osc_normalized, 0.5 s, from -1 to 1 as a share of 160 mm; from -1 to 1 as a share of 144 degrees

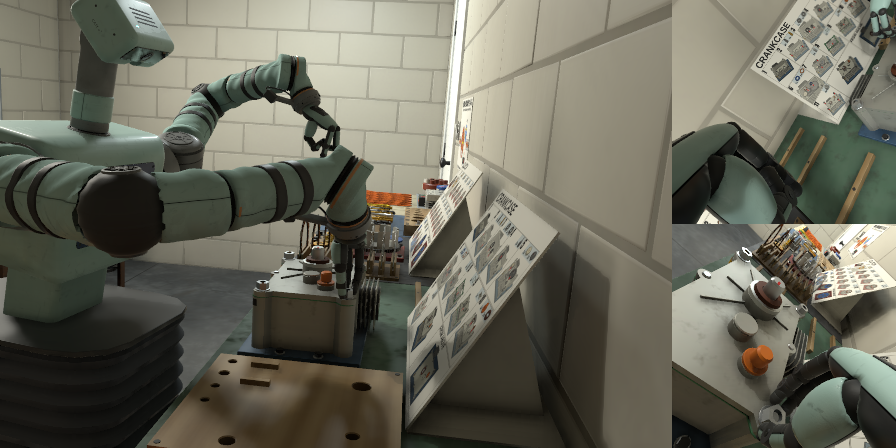R 526 -12 979, 0 0 -100, 5 100 0, 17, tips 13 25 104, 18 54 105, 4 54 105. L 363 359 1143, 0 0 -100, -98 19 0, 0, tips 18 -37 67, 14 -40 105, 5 -37 62. Camera 741 -872 1241, -26 95 -18, 96 28 6

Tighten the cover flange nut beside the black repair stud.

[-0.006, 0.005, 0.005, 0.001, 0.000, -0.173, 1.00, 0.023, 0.170, -0.073, -0.006, -0.114, -0.047, -0.001, -0.061, -0.026, 0.000, 0.001, 0.000, 0.000, 0.000, 0.000, 1.00, 0.000, 0.000, 0.000, 0.000, 0.000, 0.000, 0.000, 0.000, 0.000]
